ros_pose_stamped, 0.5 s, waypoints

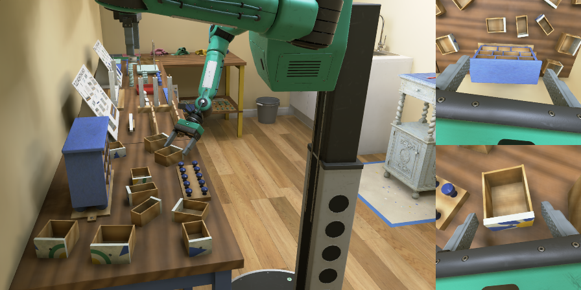R 399 -276 40, 54 54 -64, 71 -70 0, 94. L 500 -29 463, 0 0 -100, 0 100 0, 110. Base. Camera 343 1092 625, -7 -92 -39, -100 7 1
right_pose: {position: {x: 0.3989, y: -0.2757, z: 0.0401}, orientation: {x: -0.837, y: -0.348, z: -0.390, w: 0.163}}
right_gripper: {position: 0.0942}
left_pose: {position: {x: 0.5002, y: -0.0287, z: 0.4632}, orientation: {x: 0.000, y: -1.000, z: -0.001, w: 0.001}}
left_gripper: {position: 0.1100}
base: {forward: 0.0000, left: 0.0000, turn_left: 0.000}

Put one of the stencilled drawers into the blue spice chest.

right_pose: {position: {x: 0.4015, y: -0.2741, z: 0.0279}, orientation: {x: -0.837, y: -0.348, z: -0.390, w: 0.163}}
right_gripper: {position: 0.0902}
left_pose: {position: {x: 0.5000, y: -0.0288, z: 0.4632}, orientation: {x: 0.000, y: -1.000, z: 0.000, w: 0.000}}
